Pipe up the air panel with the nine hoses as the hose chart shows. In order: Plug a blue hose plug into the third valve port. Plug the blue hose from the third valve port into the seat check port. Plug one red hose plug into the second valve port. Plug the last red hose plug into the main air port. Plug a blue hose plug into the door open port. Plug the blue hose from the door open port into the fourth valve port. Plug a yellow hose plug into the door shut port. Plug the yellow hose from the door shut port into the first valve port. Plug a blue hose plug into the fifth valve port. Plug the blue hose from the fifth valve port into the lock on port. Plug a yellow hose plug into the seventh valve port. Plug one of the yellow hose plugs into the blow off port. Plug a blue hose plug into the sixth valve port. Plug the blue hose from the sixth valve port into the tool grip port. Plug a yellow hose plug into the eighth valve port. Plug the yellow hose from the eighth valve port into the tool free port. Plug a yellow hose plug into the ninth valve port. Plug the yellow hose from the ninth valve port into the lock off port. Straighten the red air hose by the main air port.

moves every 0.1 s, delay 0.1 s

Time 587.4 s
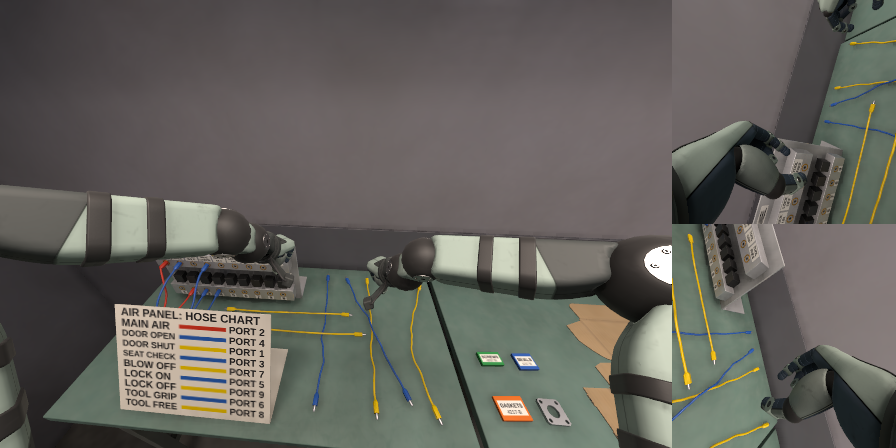C534 R529622350519597514463494593017t513518605i513560605m505536562r492534555e579543286 L467603350478596515460506408017t513481605i513440605m505463562r492466555e428520275

R487538505500511502500e475528520
R489538504499511502500
R490539503499511503500
R492539503499511502500
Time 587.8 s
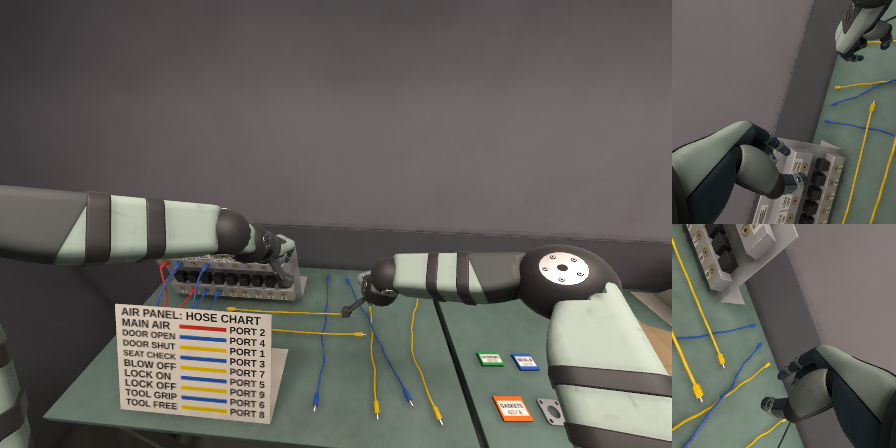C534 R524639353518598509479495598017t513518605i513560605m505536562r492534555e568554294 L467603350478596515460506408017t513481605i513440605m505463562r492466555e428520275

R494540502499510502500
R495540502499510502500
R497539500500510502500
R499540500500509502500e487536504
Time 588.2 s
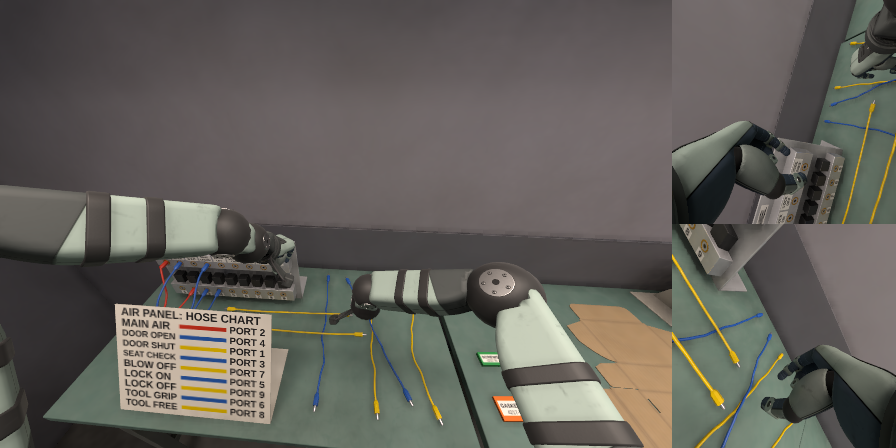C534 R521656354516599504495496600017t513518605i513560605m505536562r492534555e559566298 L467603350478596515460506408017t513481605i513440605m505463562r492466555e428520275

R500540499
R501540499
R501535499
R501529499
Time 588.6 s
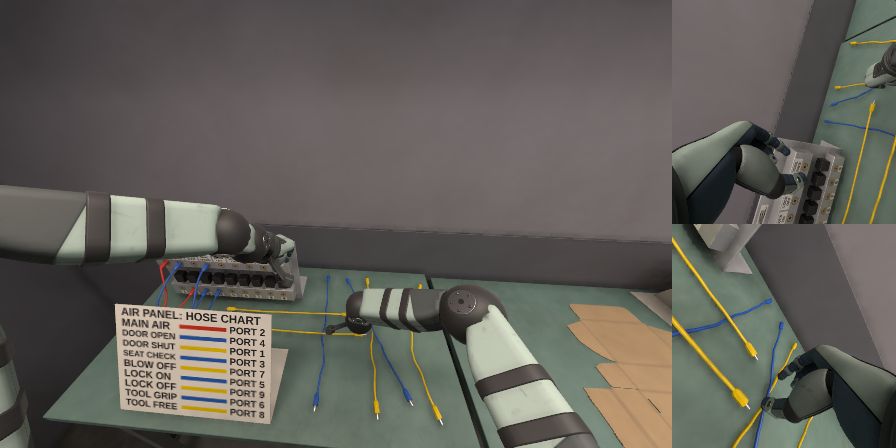C534 R520675354514599503503497600017t513518605i513560605m505536562r492534555e553582299 L467603350478596515460506408017t513481605i513440605m505463562r492466555e428520275

R501521499
R501515499
R501508499
hold
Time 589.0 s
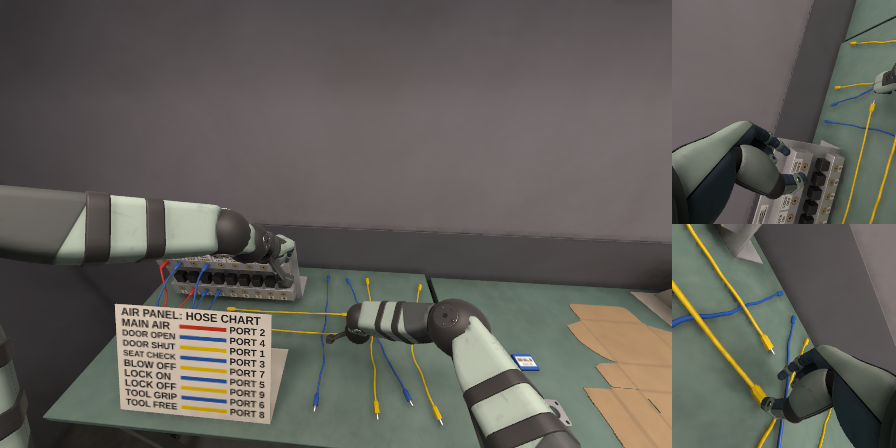C534 R520683354514599503503497600017t513518605i513560605m505536562r492534555e552587299 L467603350478596515460506408017t513481605i513440605m505463562r492466555e428520275

hold
R501499498
hold
R501500498
hold
R501502498
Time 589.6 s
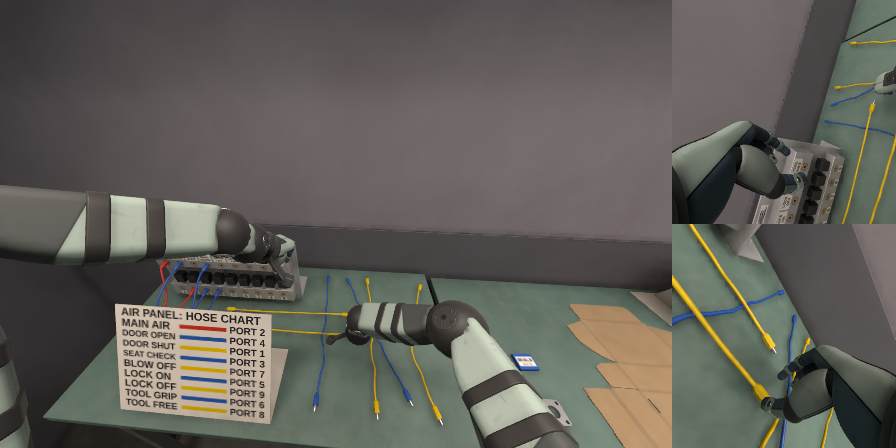C534 R520684354514599503503496600017t513518605i513560605m505536562r492534555e552588299 L467603350478596515460506408017t513481605i513440605m505463562r492466555e428520275

R502502498499501500500
R502503498
R502503498
R502504498500500501500
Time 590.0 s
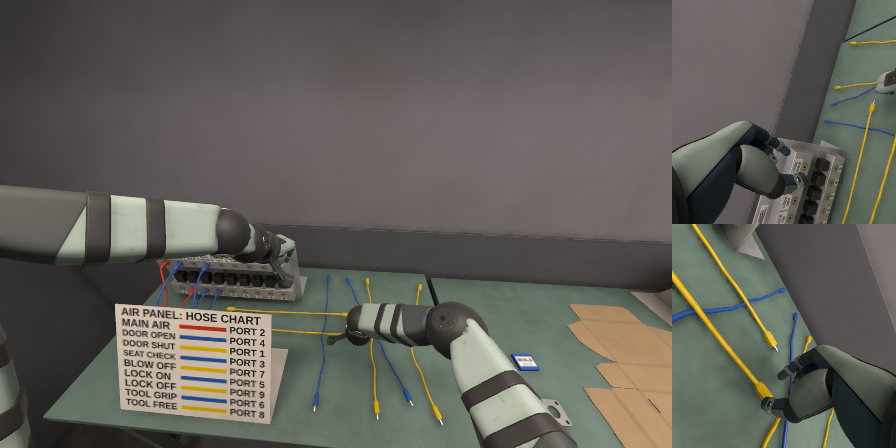C534 R521685354514599502504497600017t513518605i513560605m505536562r492534555e552589299 L467603350478596515460506408017t513481605i513440605m505463562r492466555e428520275

R502504498
R501504498499501500500
R501504498
R500504498
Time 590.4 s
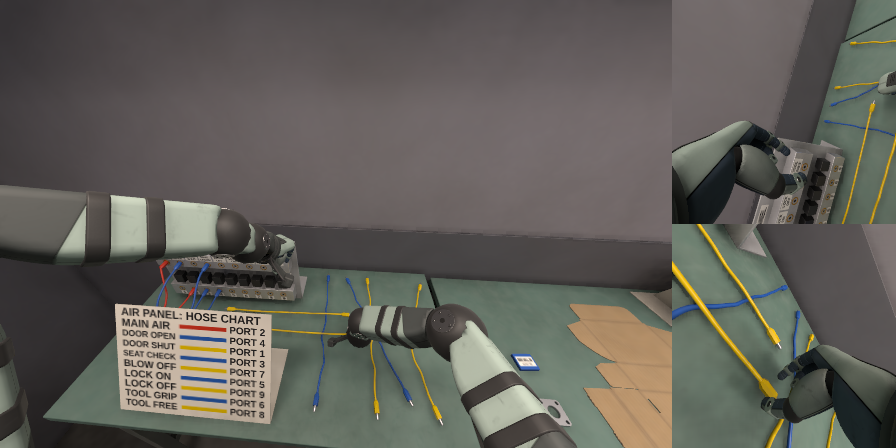C534 R521687354514599501504498600017t513518605i513560605m505536562r492534555e552590298 L467603350478596515460506408017t513481605i513440605m505463562r492466555e428520275

R501504498
R501504499
R500504499
R500503499
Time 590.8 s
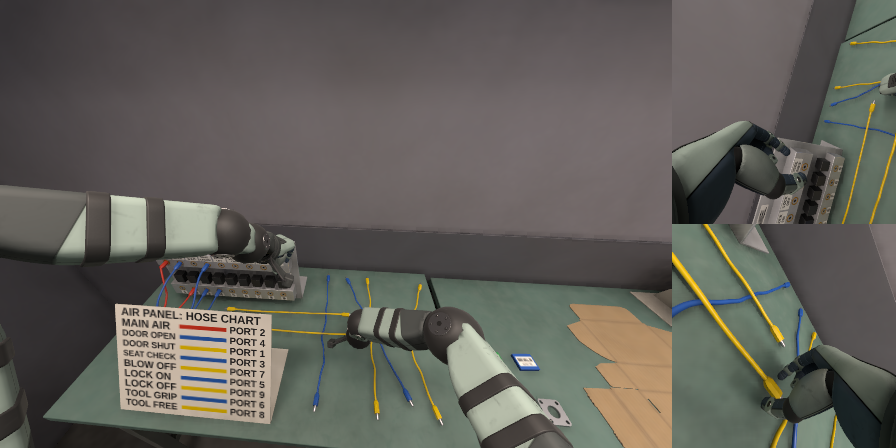C534 R521689354514599501504498600017t513518605i513560605m505536562r492534555e551592298 L467603350478596515460506408017t513481605i513440605m505463562r492466555e428520275

R500503498
R501502499
R501498499t500501500
hold
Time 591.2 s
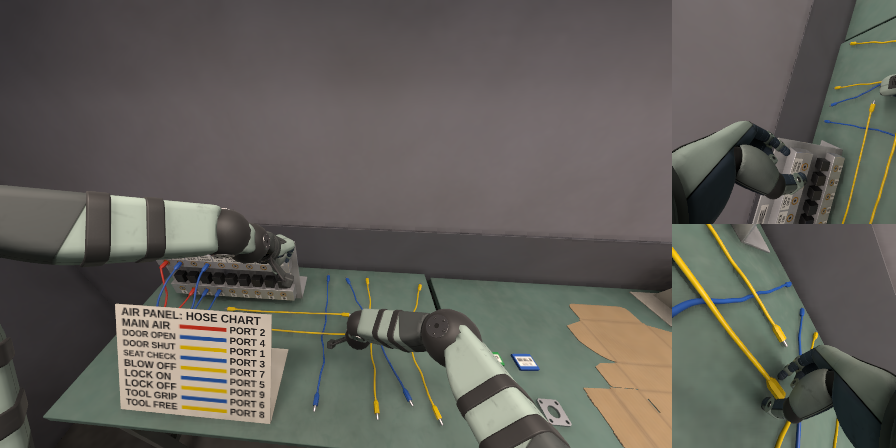C534 R521690354514599501504498600017t512518605i513560605m505536562r492534555e550593298 L467603350478596516460506408017t513481605i513440605m505463562r492466555e428520275

R502498499
hold
hold
R500499498
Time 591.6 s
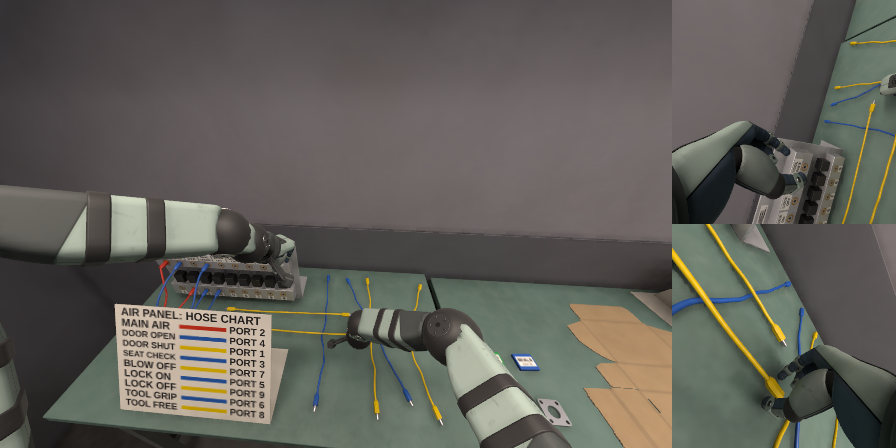C534 R521690354514599501504499600016t512519605i513560605m505536562r492534555e551592298 L467603350478596515460506408017t513481605i513440605m505463562r492466555e428520275

R500498498t500503500i500497500
Rt500505500i500494500
Rt500505500
R501499499t500505500i500494500
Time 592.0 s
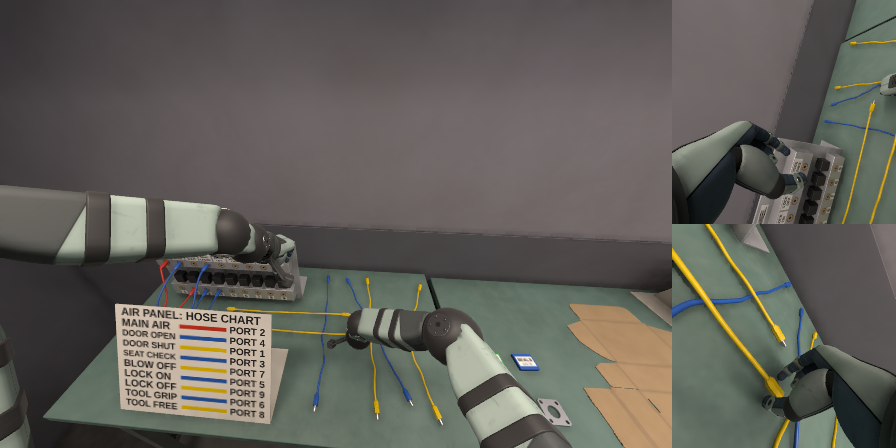C534 R521690353514599501504498600011t513522605i513557606m505536562r492534555e551592298 L467603350478596515460506408017t513481605i513440605m505463562r492466555e428520275

Rt500504500i500494500
Rt500505500i500494500
Rt500505500i501494500
Rt500503500i500498500
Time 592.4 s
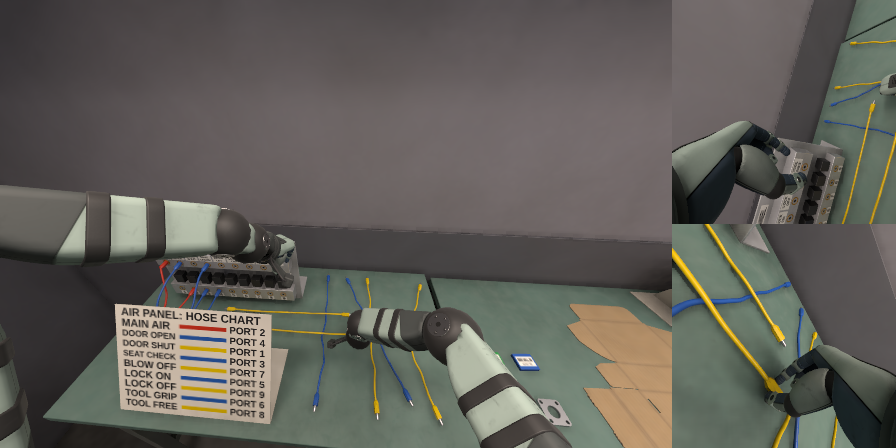C534 R521690353514599501504498600004t513526605i513551606m505536562r492534555e551592298 L467603350478596515460506408017t513481605i513440605m505463562r492466555e428520275

Rt500504498i501494498
Rt501508497i502490496m500500498r500500498
Rt501511496i502488495m500500497
Ri502490496r500500497
